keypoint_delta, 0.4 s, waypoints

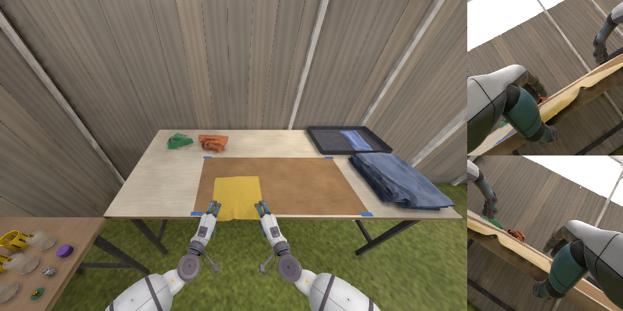R 130 741 380, -19 62 76, -15 -79 60, 73, tips 21 11 153, 30 105 155, 6 105 154. L -88 742 382, 19 62 76, -15 78 -60, 74, tips 21 -11 153, 30 -104 154, 6 -105 154. Base. Head 0 42. Camera 1549, 0 67 74, 100 0 0

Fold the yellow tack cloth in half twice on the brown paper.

R500474500502503497500496502t500500500i500500500m500499500 L500476496500496502499503496t500499500i500500500m500501500 B500500500 E500500
